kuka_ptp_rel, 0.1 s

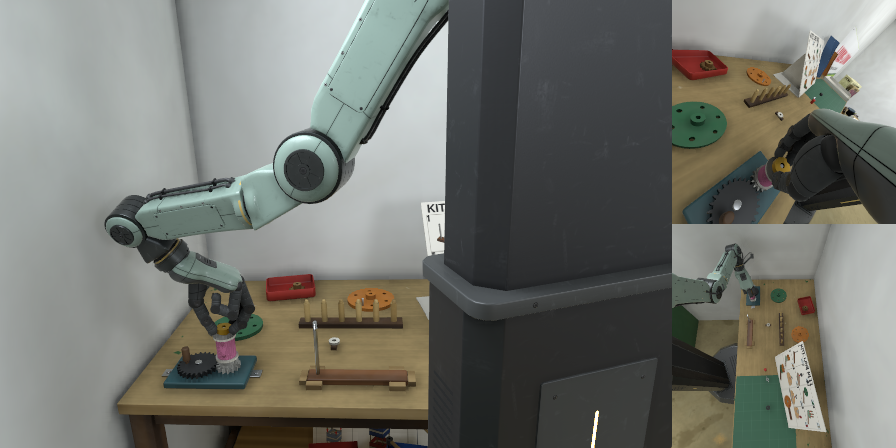R joints -59 25 55 -20 -111 147, 378 339 871, 1 0 -100, 1 -100 0, 19, tips 18 38 148, 31 76 150, 8 76 149, -13 52 68. Torso joints 834. Base. Camera -501 328 1321, 93 -24 -29, -26 -96 -5

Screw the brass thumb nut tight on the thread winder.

PTP_REL {A1 0.45, A2 0.48, A3 -0.78, A4 1.08, A5 -0.14, A6 1.97}
GRIP(4.6)
